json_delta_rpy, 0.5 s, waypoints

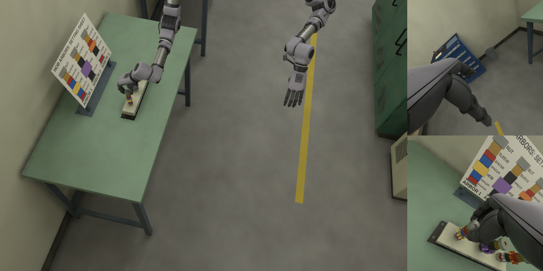R 499 -392 161, 0 0 -100, -4 -100 0, 25, tips 15 26 125, 22 66 126, 5 66 126, -11 40 66, -27 38 60. L 408 432 305, 0 0 -100, -100 0 0, 96, tips 15 12 123, 26 -105 124, 5 -106 125, -16 -106 122, -40 -102 103. Base. Camera 1511 223 1677, -49 -9 -87, -23 97 3

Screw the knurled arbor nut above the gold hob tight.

{"right": {"position": {"x": 0.1, "y": 0.0, "z": -0.2}, "rotation": {"roll": 0.0, "pitch": -0.1, "yaw": -7.2}, "grip": 0.07, "thumb": {"thumb_x": 4.3, "thumb_y": 36.2, "thumb_z": -14.8}, "index": {"index_x": -1.1, "index_y": -18.2, "index_z": -6.3}, "middle": {"middle_x": 0.0, "middle_y": -16.3, "middle_z": -7.4}, "ring": {"ring_x": 0.0, "ring_y": 0.3, "ring_z": -3.8}, "little": {"little_x": 0.0, "little_y": 0.0, "little_z": -3.3}}, "left": {"position": {"x": -0.2, "y": -0.1, "z": -0.1}}, "base": {"forward": -0.2, "left": 0.1, "turn_left": 0.0}}
